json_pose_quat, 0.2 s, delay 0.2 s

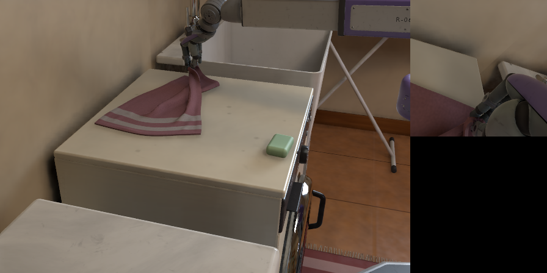R 748 436 897, -6 -1 -100, 99 15 -6, 0, tips 12 48 120, 21 62 123, 4 63 122, -13 58 120, -27 60 108. Camera -562 1082 1448, 77 -41 -48, -47 -88 0
{"arm": {"position": [0.748, 0.436, 0.897], "rotation": [0.020, -0.652, -0.757, 0.022], "gripper": 0.000, "thumb": [0.012, 0.048, 0.120], "index": [0.021, 0.062, 0.123], "middle": [0.004, 0.063, 0.122], "ring": [-0.013, 0.058, 0.120], "little": [-0.027, 0.060, 0.108]}}

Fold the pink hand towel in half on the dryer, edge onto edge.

{"arm": {"position": [0.753, 0.440, 0.887], "rotation": [0.020, -0.665, -0.746, 0.023], "thumb": [0.021, 0.079, 0.098], "index": [0.020, 0.041, 0.116], "middle": [0.005, 0.054, 0.118]}}
